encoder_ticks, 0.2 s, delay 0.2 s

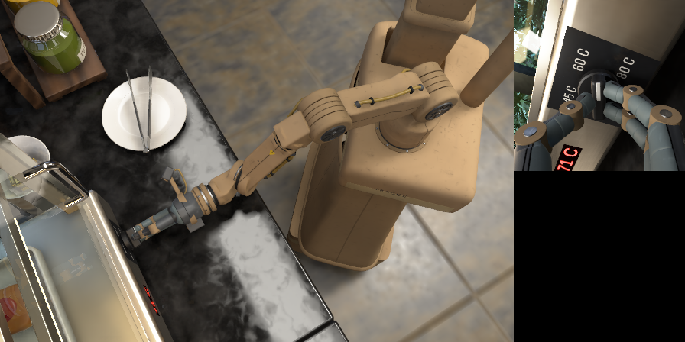R joints 53 68 75 153 63 -34, 445 -459 955, 71 -70 0, -28 -28 -92, 5, tips 0 -10 121, 10 9 123, -10 9 123. Torso joints 408. Camera 570 -198 1761, -35 -9 -93, -26 97 0
2653,2821,2904,3784,2759,1663,5,0,-10,121,10,9,123,-10,9,123,408

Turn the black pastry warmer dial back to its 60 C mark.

2653,2822,2902,3785,2763,1422,0,0,13,106,10,-12,112,-10,-12,112,408
